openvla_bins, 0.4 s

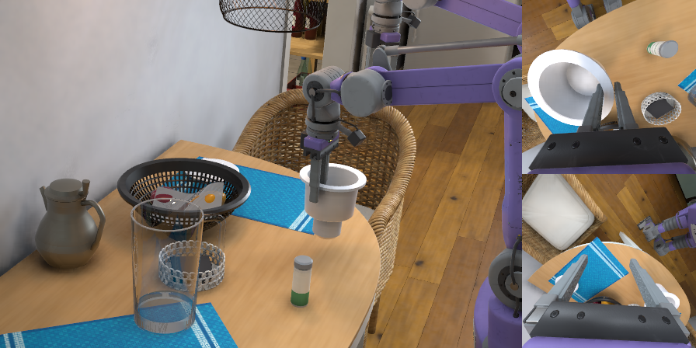R 282 -213 2096, -7 91 41, 39 40 -83, 80. L 118 41 1808, -4 89 45, -53 37 -77, 19. Camera 1680, 7 -91 -41

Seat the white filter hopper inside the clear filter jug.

128 128 128 128 128 128 255 128 126 120 129 121 126 42
